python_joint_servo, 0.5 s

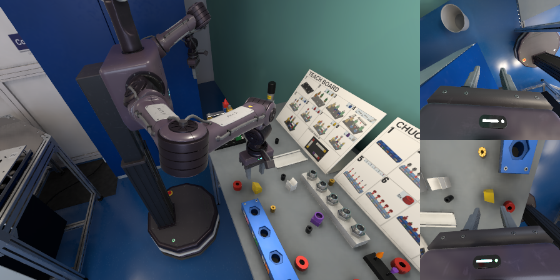R joints 119 74 -131 117 -75 1 31, 390 -349 93, 0 1 -100, -99 -14 0, 46. L joints 114 4 107 108 65 18 -48, 322 532 143, -1 0 -100, -43 -90 0, 46. Torso joints 796. Base. Camera 180 -795 707, 10 74 -66, 97 -22 -11
right.servo_j([2.073, 1.295, -2.284, 2.035, -1.303, 0.023, 0.550])
right.gripper.move(0.046)
left.servo_j([1.991, 0.065, 1.867, 1.882, 1.132, 0.309, -0.829])
left.gripper.move(0.046)
torso.move(0.796)
base.move(0.000, 0.000, 0.000)

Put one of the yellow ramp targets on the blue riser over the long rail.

right.servo_j([1.859, 1.306, -2.209, 1.936, -1.202, -0.058, 0.445])
left.servo_j([2.000, 0.060, 1.858, 1.885, 1.138, 0.319, -0.830])
torso.move(0.791)
